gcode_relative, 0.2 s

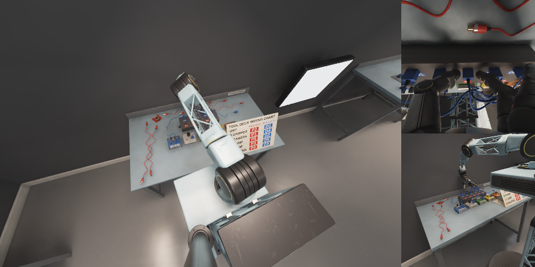R 775 -123 938, -52 1 -85, -13 -99 7, 34, tips 0 -29 176, 30 120 161, 0 28 178, -30 120 160. Camera 4 176 1890, 49 -21 -85, -40 -92 0

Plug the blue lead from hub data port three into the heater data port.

G91 G1 X3.7 Y-0.5 Z16.5 A-1.5 B-0.9 C-1.5 S36.3
M100 (thumb) 0.0 2.1 -0.5
M100 (middle) 0.0 -1.2 -0.3
